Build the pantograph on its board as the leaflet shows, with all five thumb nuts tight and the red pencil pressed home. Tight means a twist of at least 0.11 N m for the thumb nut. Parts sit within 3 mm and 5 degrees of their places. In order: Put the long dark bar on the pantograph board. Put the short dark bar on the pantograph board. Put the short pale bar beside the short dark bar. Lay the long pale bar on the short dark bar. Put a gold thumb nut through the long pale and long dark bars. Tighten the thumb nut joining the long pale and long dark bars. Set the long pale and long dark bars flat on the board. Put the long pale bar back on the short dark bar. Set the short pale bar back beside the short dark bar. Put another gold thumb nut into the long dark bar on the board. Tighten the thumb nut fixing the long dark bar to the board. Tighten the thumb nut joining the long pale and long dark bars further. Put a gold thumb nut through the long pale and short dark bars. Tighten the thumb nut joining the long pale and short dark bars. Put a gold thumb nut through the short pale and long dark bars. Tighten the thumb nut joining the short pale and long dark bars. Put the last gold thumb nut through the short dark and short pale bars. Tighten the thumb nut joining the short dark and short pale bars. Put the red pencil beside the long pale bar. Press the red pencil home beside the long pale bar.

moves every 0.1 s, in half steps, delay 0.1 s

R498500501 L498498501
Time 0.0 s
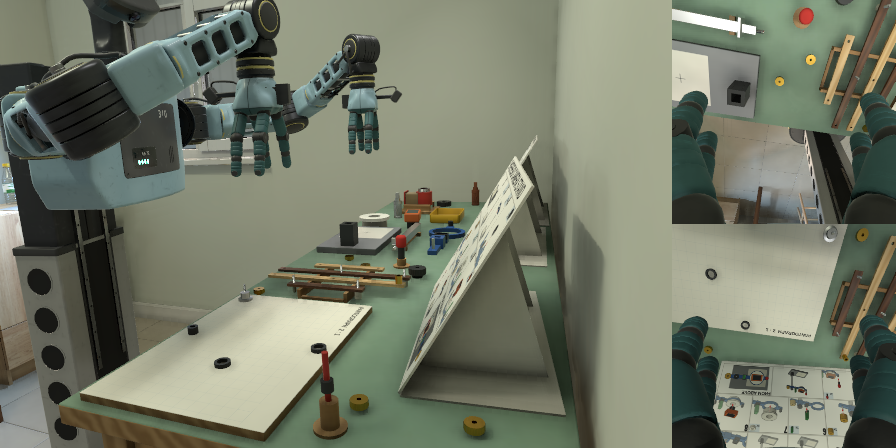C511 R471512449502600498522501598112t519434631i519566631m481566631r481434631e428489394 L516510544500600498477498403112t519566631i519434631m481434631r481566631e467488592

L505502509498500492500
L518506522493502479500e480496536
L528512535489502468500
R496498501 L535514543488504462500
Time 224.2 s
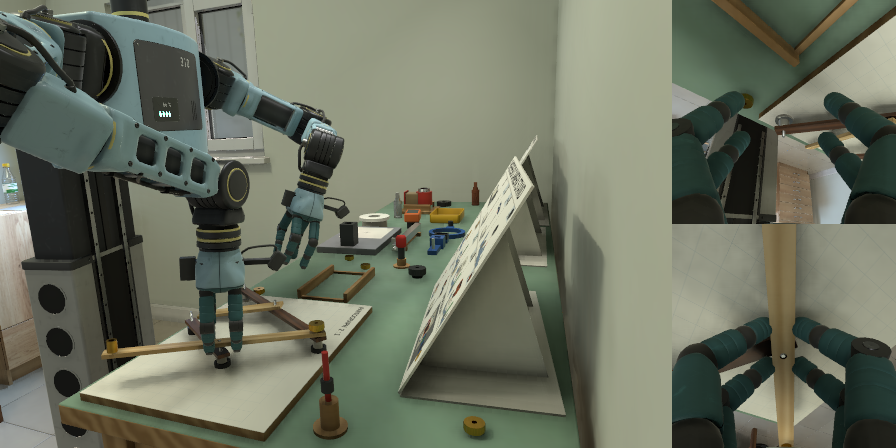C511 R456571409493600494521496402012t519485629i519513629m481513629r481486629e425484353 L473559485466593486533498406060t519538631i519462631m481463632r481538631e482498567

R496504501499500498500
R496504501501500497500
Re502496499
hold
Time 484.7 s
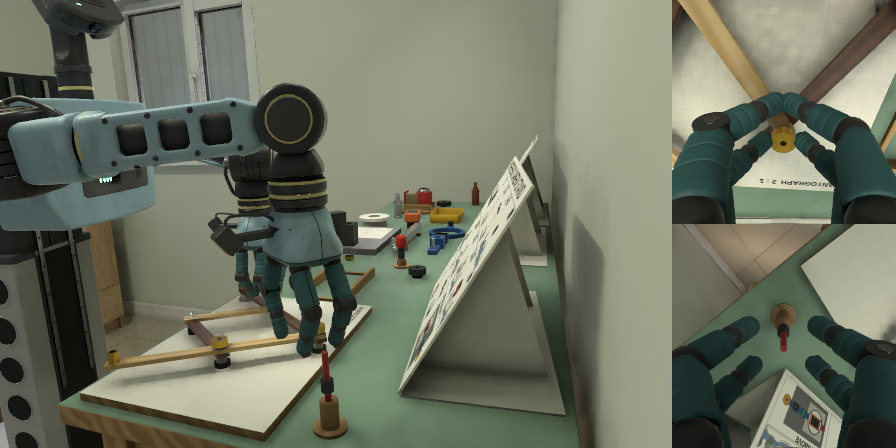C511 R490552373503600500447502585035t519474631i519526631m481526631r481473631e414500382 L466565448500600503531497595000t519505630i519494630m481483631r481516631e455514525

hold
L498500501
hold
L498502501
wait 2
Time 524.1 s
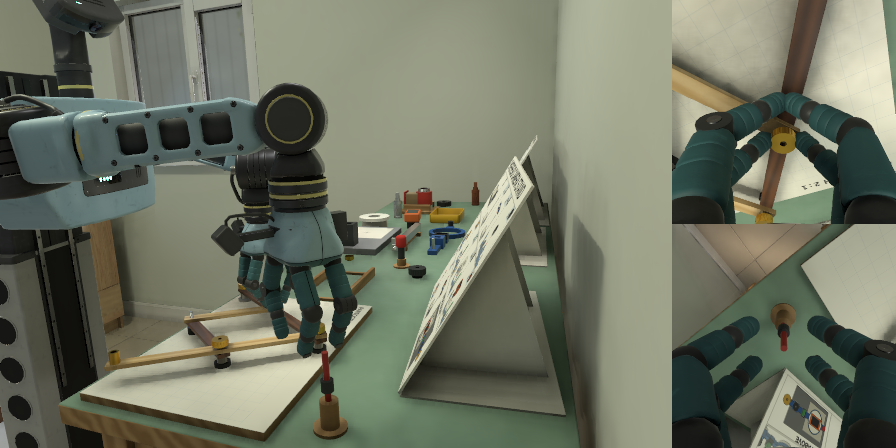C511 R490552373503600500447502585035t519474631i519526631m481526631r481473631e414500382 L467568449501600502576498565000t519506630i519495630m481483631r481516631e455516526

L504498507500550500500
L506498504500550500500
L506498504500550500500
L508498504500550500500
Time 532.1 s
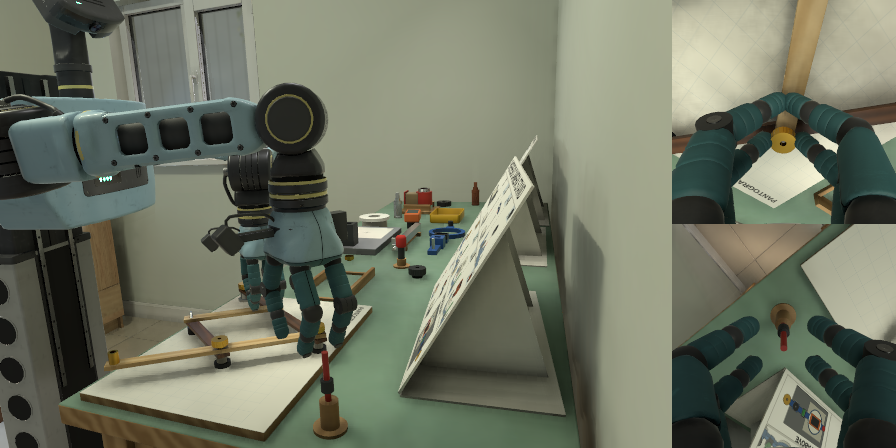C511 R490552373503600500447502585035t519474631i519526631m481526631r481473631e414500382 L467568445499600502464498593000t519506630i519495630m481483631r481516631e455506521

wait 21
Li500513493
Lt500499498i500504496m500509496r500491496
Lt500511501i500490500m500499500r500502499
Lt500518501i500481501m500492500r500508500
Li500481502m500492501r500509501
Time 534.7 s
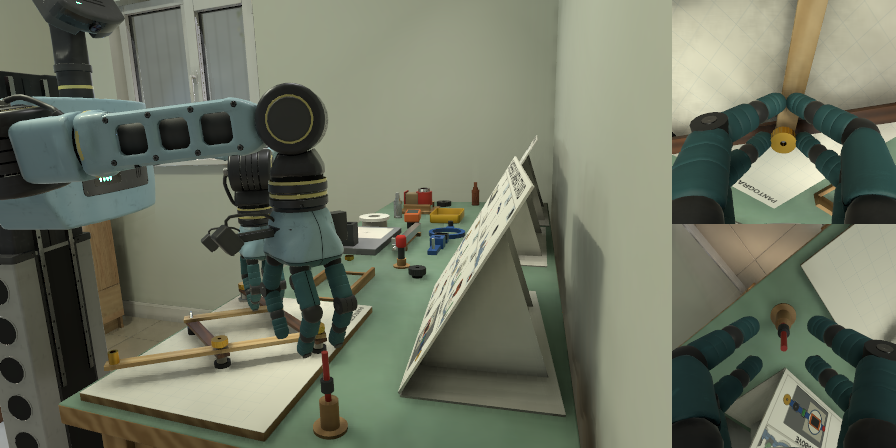C511 R490552373503600500447502585035t519474631i519526631m481526631r481473631e414500382 L467568445499600502464498593005t519512630i519491629m481482631r481518631e455506521

Lm500493501
Lm500497500r500503500
Lm500499500
L501500504t500507501i500492500m500493500r500507500
L514498512t500512500i500488500m500488500r500512500
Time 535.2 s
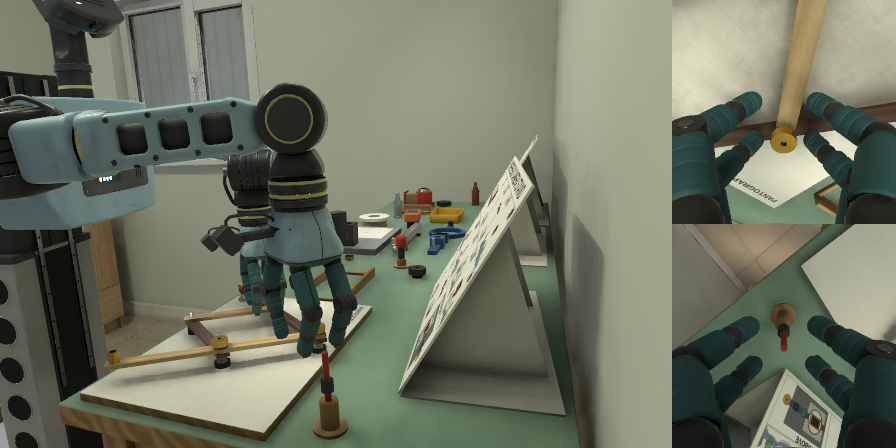C511 R490552373503600500447502585035t519474631i519526631m481526631r481473631e414500382 L467568445499600502464498593033t519525631i519476631m481475631r481525631e455506521

L525496519500490500500i500489500
L525494517500454500500t500506500
L514496510498414501500
L504498505498386501500
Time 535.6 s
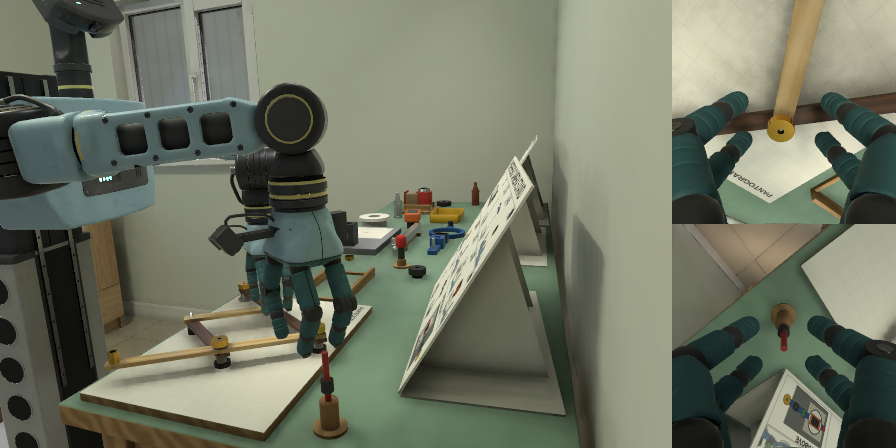C511 R490552373503600500447502585035t519474631i519526631m481526631r481473631e414500382 L471568447499600502458498591056t519536631i519464631m481464631r481536631e456506523

L499498504498376501500
L499498503500374500500
L499498503500372500500
L497498503499372498500
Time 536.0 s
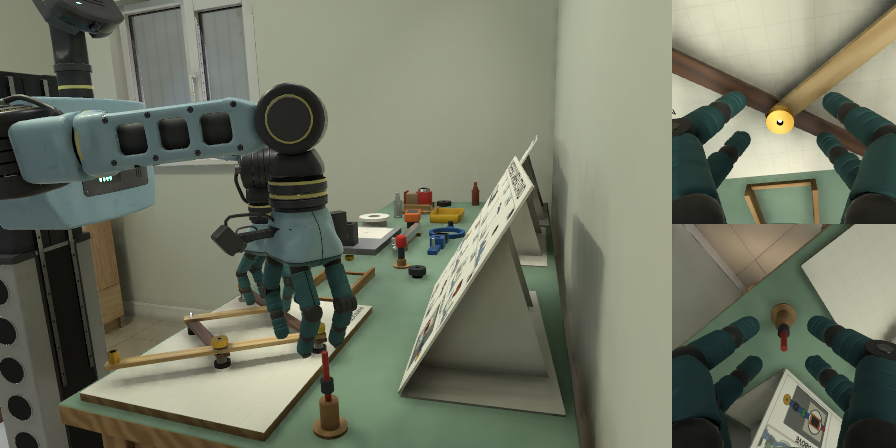C511 R490552373503600500447502585035t519474631i519526631m481526631r481473631e414500382 L471567448498600500410498543058t519537631i519463631m481463631r481537631e456507523

L497498503499370498500
L497498503499372498500
L499498503497372499500
L499500503497372499500
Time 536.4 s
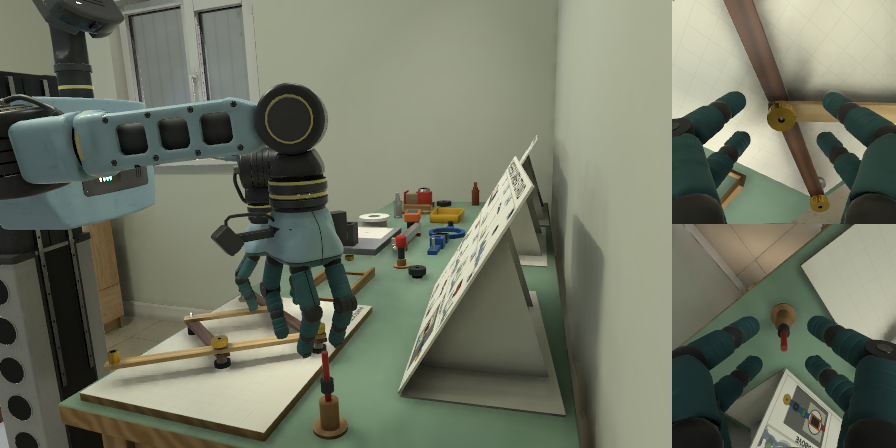C511 R490552373503600500447502585035t519474631i519526631m481526631r481473631e414500382 L471567449499600499402499479058t519537631i519463631m481463631r481537631e456507523

L499500503498372501500
L499500503498372501500
L499500503500372500500
L499498503499372498500e496514495
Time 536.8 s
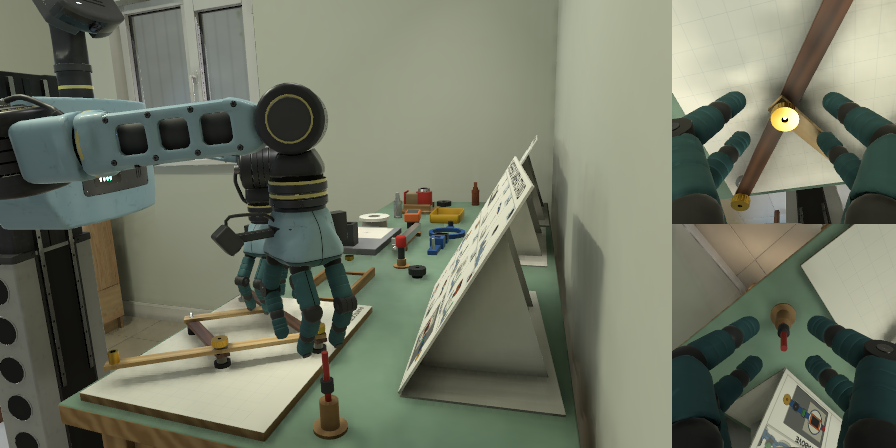C511 R490552373503600500447502585035t519474631i519526631m481526631r481473631e414500382 L470567449500600498443498418058t519537631i519463631m481463631r481537631e455508523

L499498503499370498500
L497498503498370501500
L499500503498380501500t500499500i500502500m500502500r500498500
L501500504500416500500t500495499i500507499m500507499r500493499
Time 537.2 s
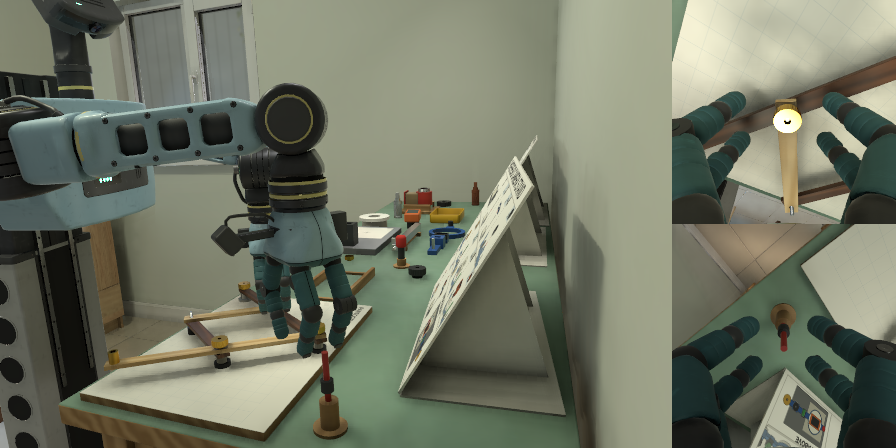C511 R490552373503600500447502585035t519474631i519526631m481526631r481473631e414500382 L469567448502600498524498403058t519537631i519463631m481463631r481537631e455510523

L506498506500452500500t500495500i500505500m500505500r500496500
L507498508500480500500i500505500m500505500r500495500
L509498508500490500500t500493499i500510499m500510499r500490499
L507500508500494500500t500498500i500503500m500503500r500497500
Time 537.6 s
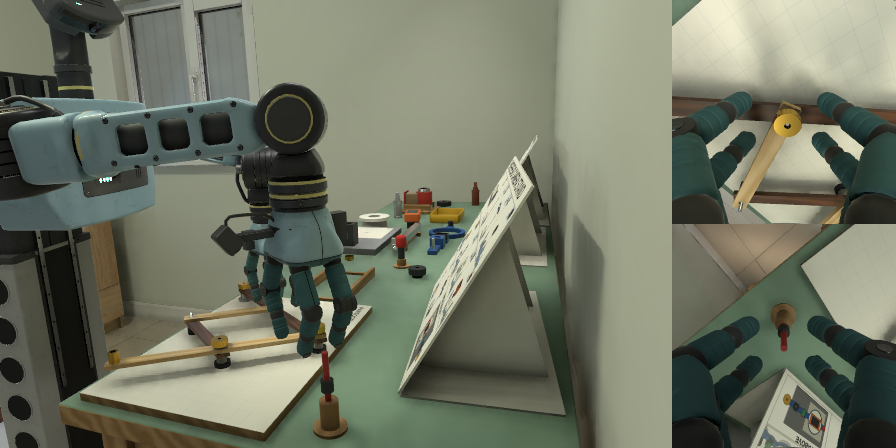C511 R490552373503600500447502585035t519474631i519526631m481526631r481473631e414500382 L470567448503600499559498419048t519532631i519468631m481468631r481532631e455511523

L507500508500494500500t500494499i500509499m500509499r500492499
L507500508500492500500t500498500i500502500m500502500r500498500
L509500508500492500500t500494500i500508499m500508499r500492499
L508500506500492500500t500499500i500501500m500501500r500499500
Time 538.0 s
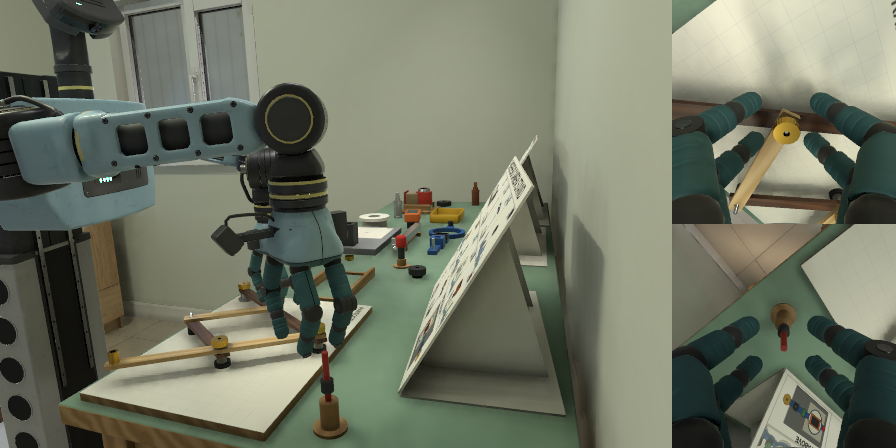C511 R490552373503600500447502585035t519474631i519526631m481526631r481473631e414500382 L471568449502600499562498421036t519527630i519475630m481475630r481525630e455511524

L506500506500494500500t500495500i500508499m500508499r500493499
Lt500500501i500497501m500497501r500503501
L501498504
hold
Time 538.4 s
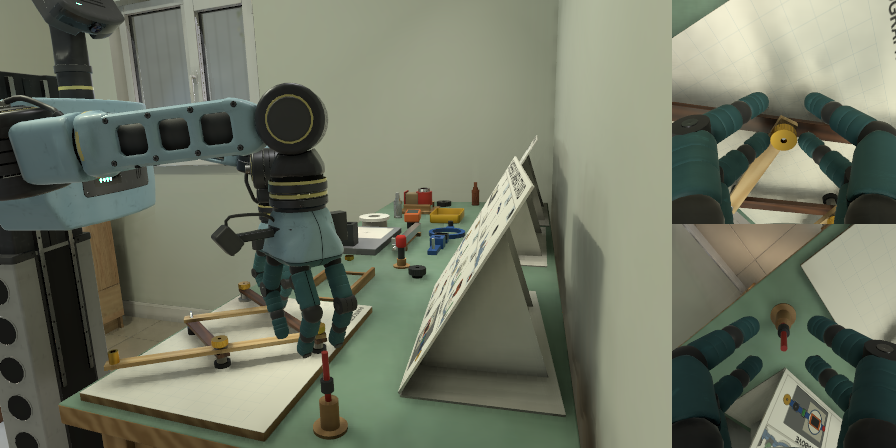C511 R490552373503600500447502585035t519474631i519526631m481526631r481473631e414500382 L472568450502600500565498424026t519523631i519481630m481480630r481520630e455511524

L499498503t500501500
hold
Lt500498500i500501500m500501500r500499500
Lt500496499i500504499m500504499r500496499
L497500505t500492498i500512497m500511497r500489497
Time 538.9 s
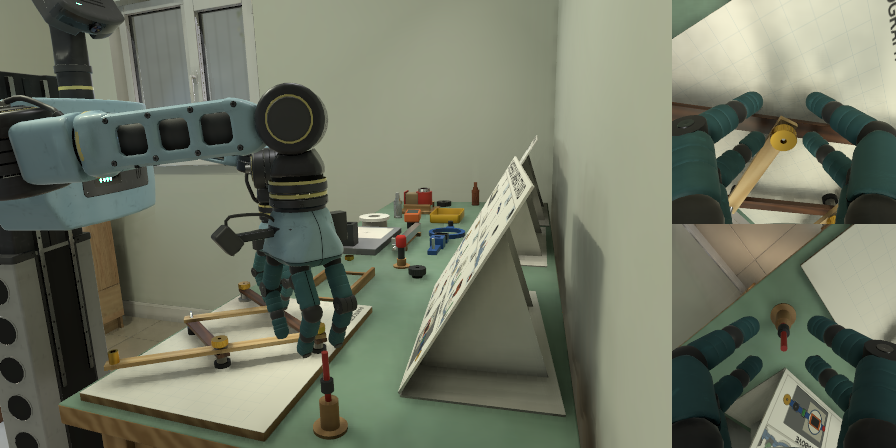C511 R490552373503600500447502585035t519474631i519526631m481526631r481473631e414500382 L473568450502600500565498424031t519523631i519477631m481476631r481524631e455511524

Lt500495500i500504500m500504500r500496500
Lt500497501i500503501m500503501r500497501
L499500504t500497501i500502501m500497501r500503501
Lt500495501i500503501
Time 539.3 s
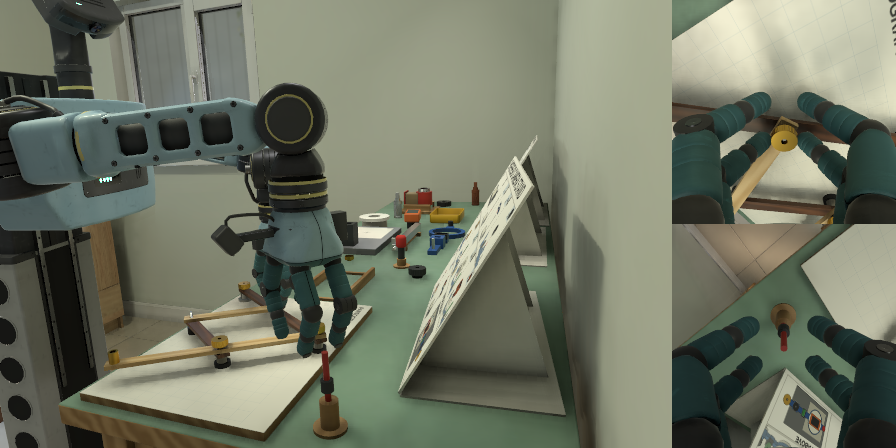C511 R490552373503600500447502585035t519474631i519526631m481526631r481473631e414500382 L472568450502600499565498424019t519518631i519483630m481482630r481519631e456511525

Lt500495500i500504500
Lt500494499i500504500
Lt500494499i500505500
Lt500495500i500504500
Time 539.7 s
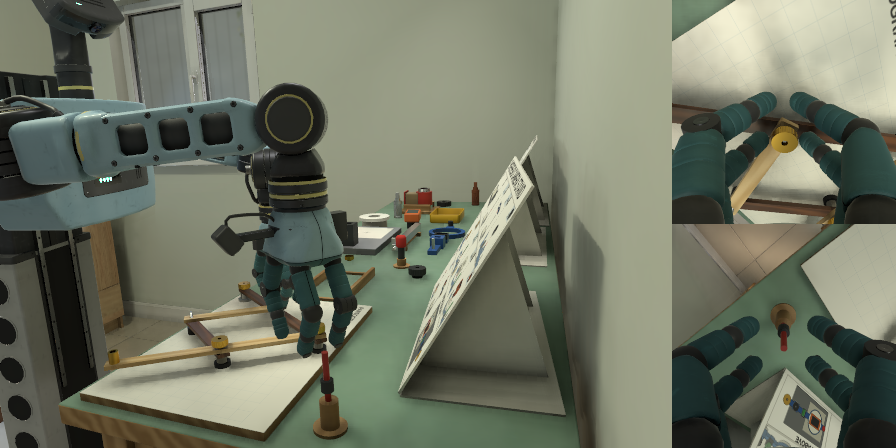C511 R490552373503600500447502585035t519474631i519526631m481526631r481473631e414500382 L473568450502600500565498424008t519511631i519487631m481479631r481521631e456511525

Lt500496500i500505500
Lt500496500i500505500
Li500505500
Lt500499500i500502499m500502500r500498500
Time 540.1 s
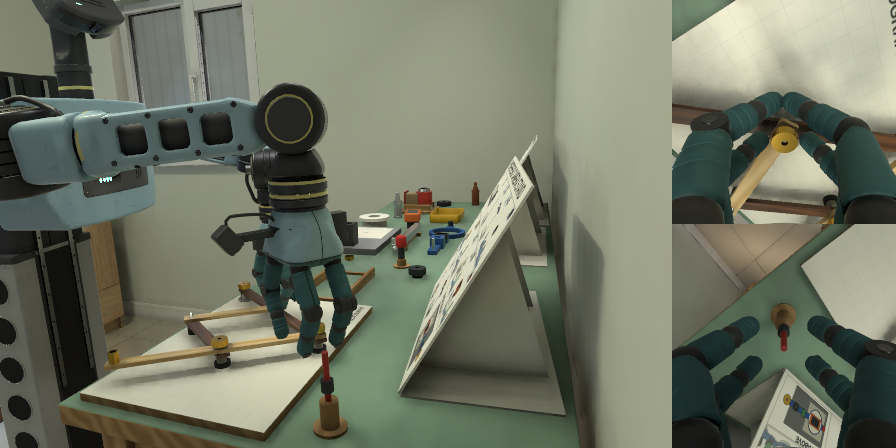C511 R490552373503600500447502585035t519474631i519526631m481526631r481473631e414500382 L473568450502600500565498424000t519506631i519492631m481479631r481521631e456511525

Lt500493497i500511495m500511497r500489497
Lt500498499i500504499m500504500r500496500
Lt500499500i500503500m500500501r500502501
Lt500494497i500509496m500507498r500492498
Lt500487494i500519490m500518493r500482493
Lt500483490i500525484m500524488r500475488
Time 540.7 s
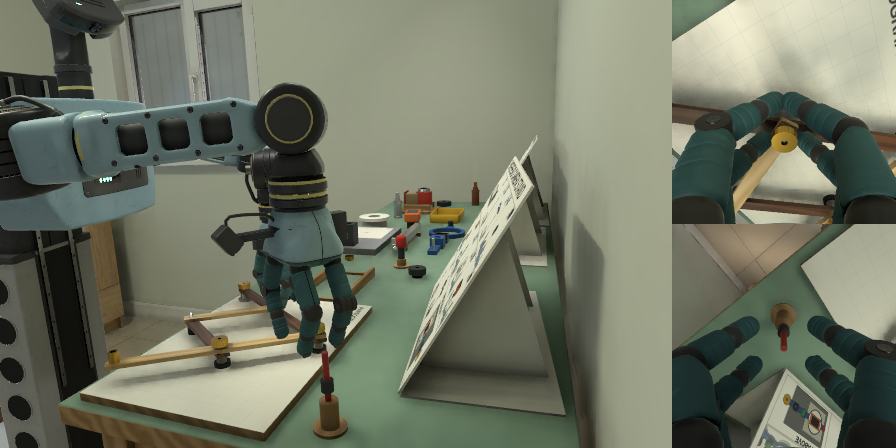C511 R490552373503600500447502585035t519474631i519526631m481526631r481473631e414500382 L473568450502600500565498424000t519505631i519493631m481483631r481518631e456511525

Li500524485m500523489
Lr500477489
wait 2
L498498501499516498500
L499498498499532498500
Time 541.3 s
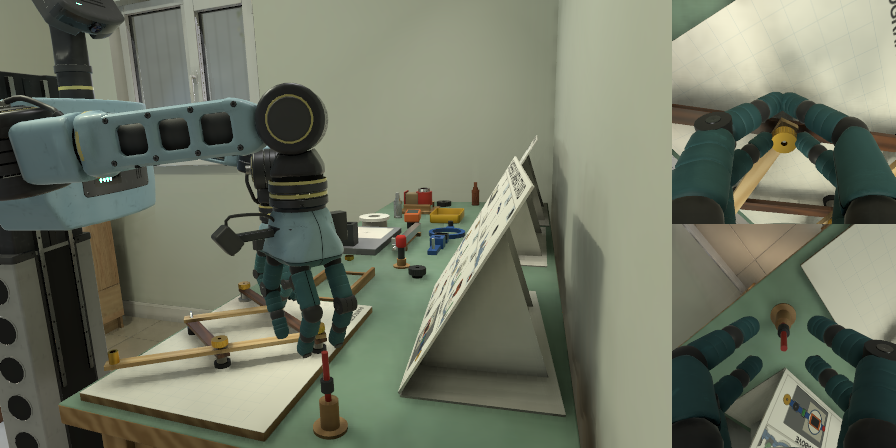C511 R490552373503600500447502585035t519474631i519526631m481526631r481473631e414500382 L473568450502600500565498424000t519504630i519494631m481484630r481517630e456511525

L501498497500546500500
L503498495500550500500
L501498496500552500500
L501498496500548500500
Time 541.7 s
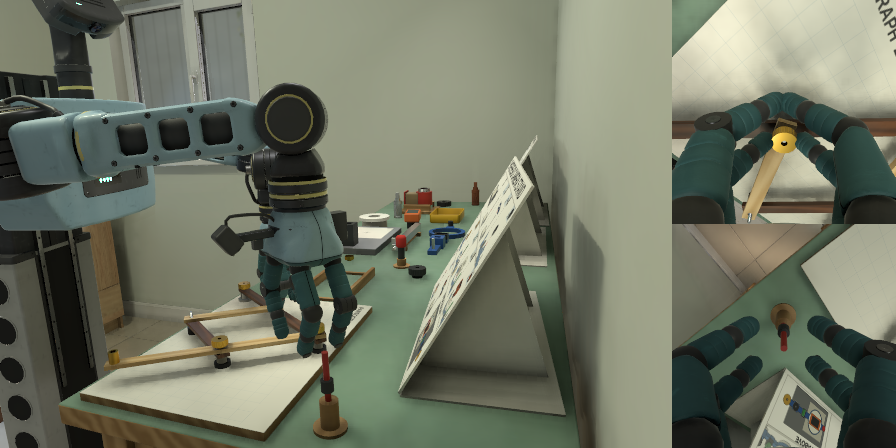C511 R490552373503600500447502585035t519474631i519526631m481526631r481473631e414500382 L473568450502600499548498412000t519504630i519494631m481484630r481517630e455510524

L499498498498534501500
hold
hold
hold
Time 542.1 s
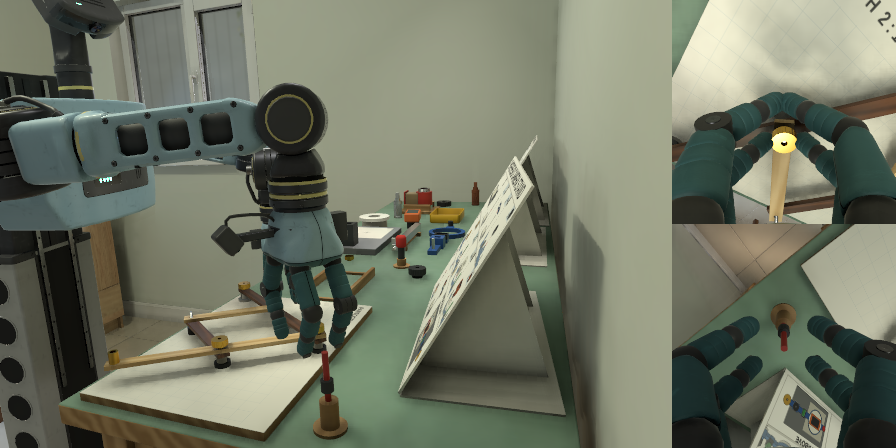C511 R490552373503600500447502585035t519474631i519526631m481526631r481473631e414500382 L473568449502600498527498404000t519504630i519494631m481484630r481517630e455510523

hold
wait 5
L498498501500518500500
L499498496500534500500
L498498494500546500500
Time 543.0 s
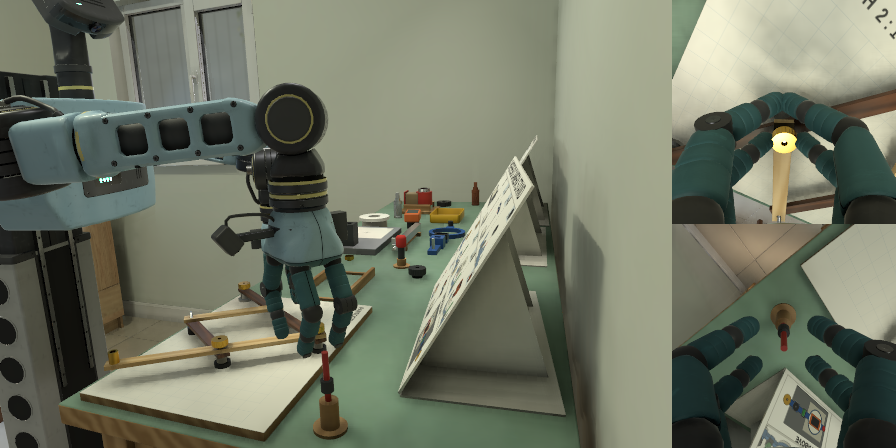C511 R490552373503600500447502585035t519474631i519526631m481526631r481473631e414500382 L474568449502600498522498403000t519504630i519494631m481484630r481517630e455510523

L498498494500550500500
L498498494499550498500
L498498494499548498500
L497498497500534500500
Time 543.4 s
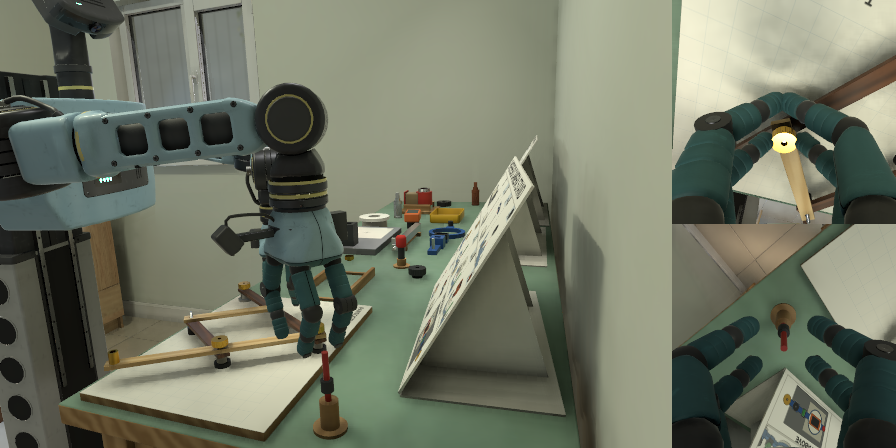C511 R490552373503600500447502585035t519474631i519526631m481526631r481473631e414500382 L474568448501600498494498400000t519504630i519494631m481484630r481517630e455509521

L498498501
hold
hold
hold
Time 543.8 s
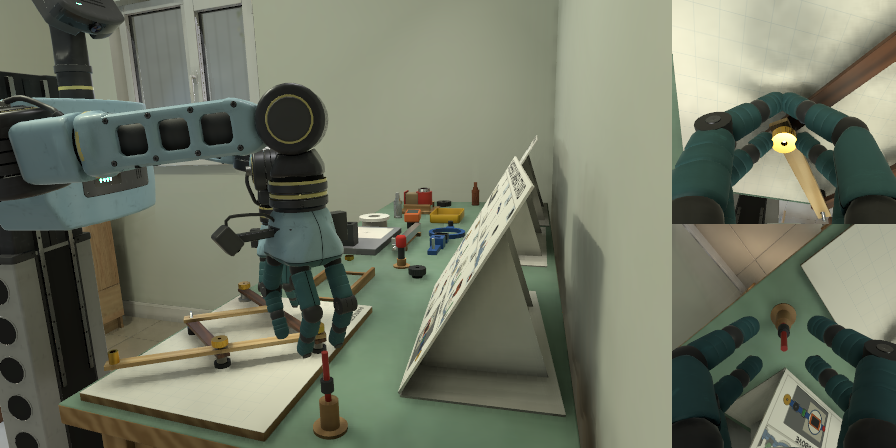C511 R490552373503600500447502585035t519474631i519526631m481526631r481473631e414500382 L474568448501600498482498402000t519504630i519494631m481484630r481517630e454509520

L498498501499516498500
L497498497499534498500
L494498496500546500500
L494498496498550501500
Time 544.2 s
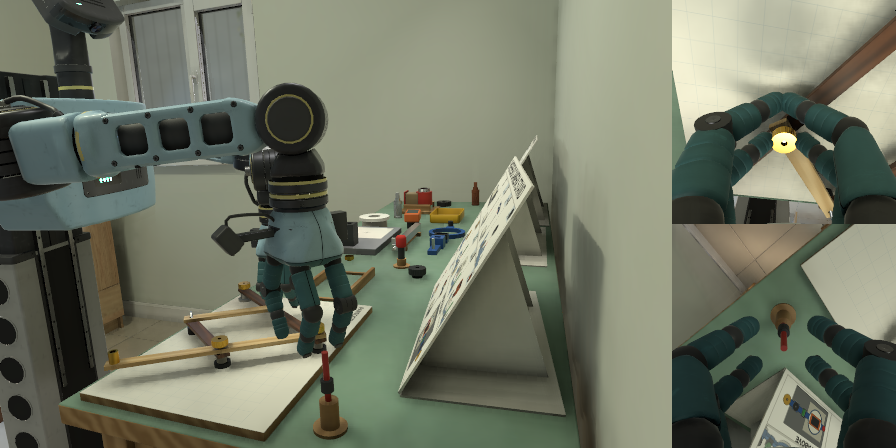C511 R490552373503600500447502585035t519474631i519526631m481526631r481473631e414500382 L474568447501600498472498404000t519504630i519494631m481484630r481517630e454509520

L494498496498550501500
L495498497498548501500
L496498499500534500500
L496498501
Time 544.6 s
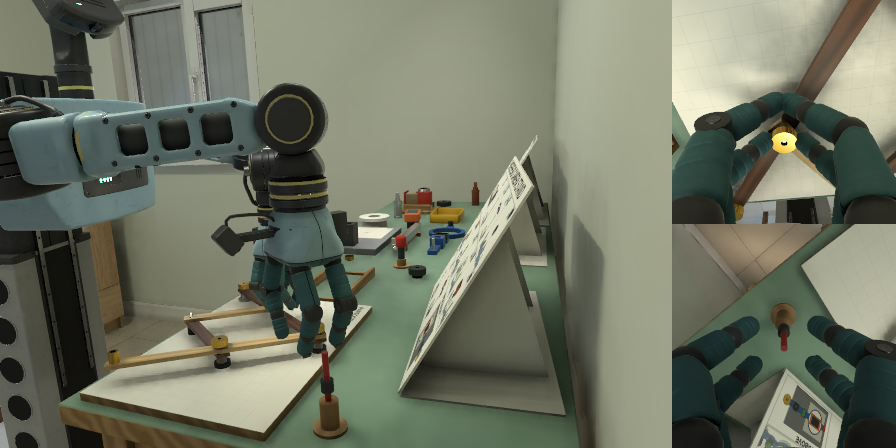C511 R490552373503600500447502585035t519474631i519526631m481526631r481473631e414500382 L474568446500600497446498416000t519504630i519494631m481484630r481517630e454508520

L497498503500506500500
hold
hold
hold
hold
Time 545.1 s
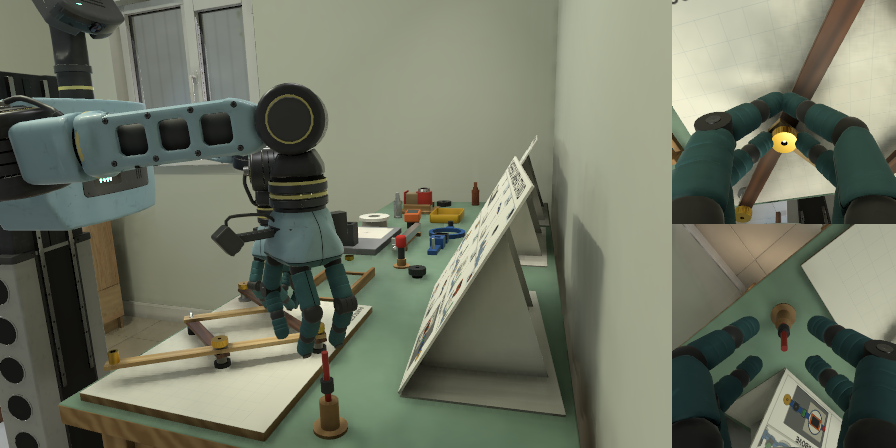C511 R490552373503600500447502585035t519474631i519526631m481526631r481473631e414500382 L474568446500600497442498419000t519504630i519494631m481484630r481517630e454508519

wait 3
L496498499500516500500
L493498498500534500500
L492498496500546500500
L492498496500550500500
L492498496500550500500
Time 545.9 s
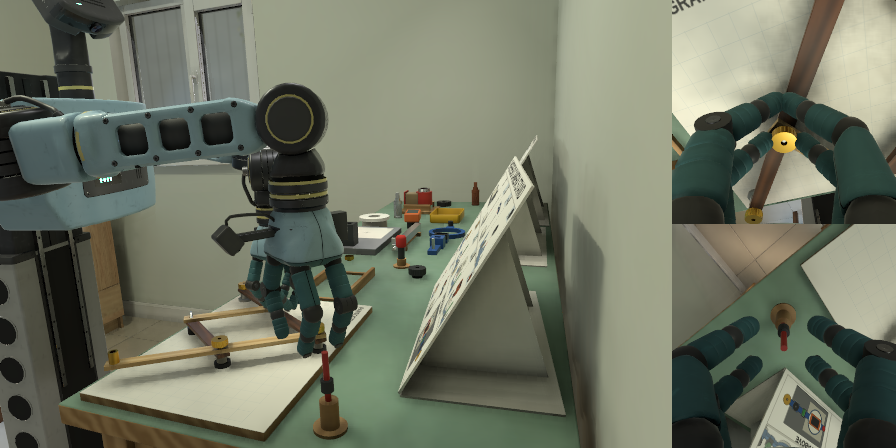C511 R491552373503600500447502585035t519474631i519526631m481526631r481473631e414500382 L474568446499600497431498428000t519504630i519494631m481484630r481517630e454508519

L491498499500548500500
L494498500500534500500
hold
hold
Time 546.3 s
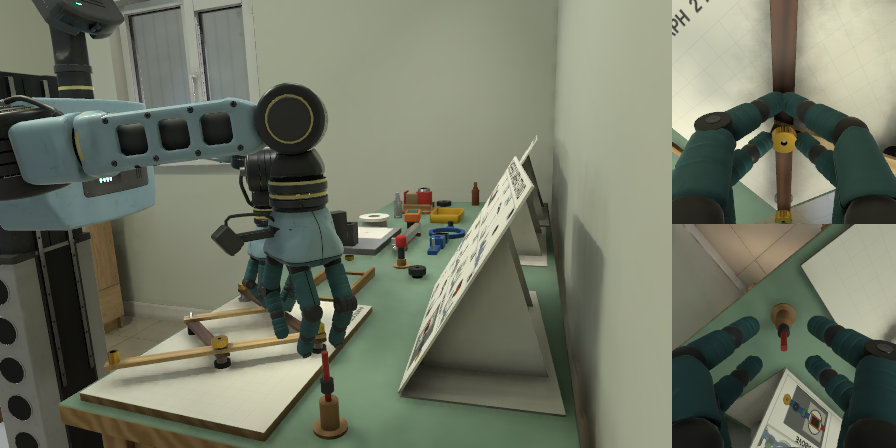C511 R490552373503600500447502585035t519474631i519526631m481526631r481473631e414500382 L473568445499600498414498449000t519504630i519494631m481484630r481517630e453508518

hold
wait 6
L494498502500518500500
L492498501500534500500
L489498499500548500500
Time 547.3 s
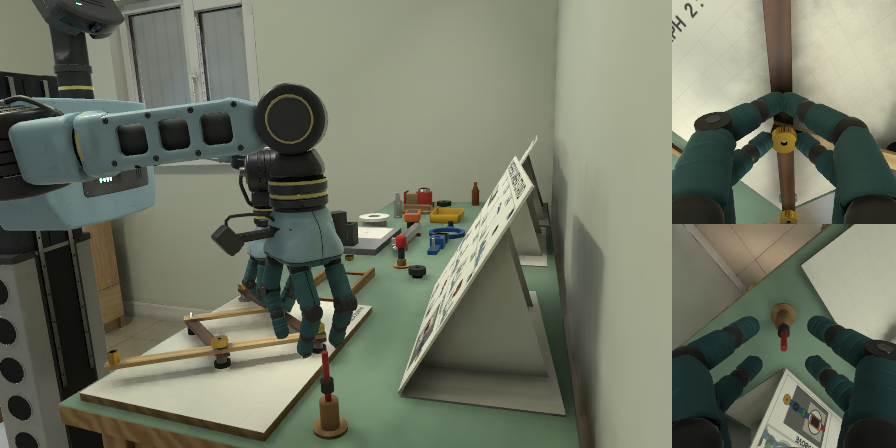C511 R490552373503600500447502585035t519474631i519526631m481526631r481473631e414500382 L473568445499600498412498453000t519504630i519494631m481484630r481517630e453508518

L490498501498550501500
L490498501498550501500
L490498501498548501500
L494498500500534500500
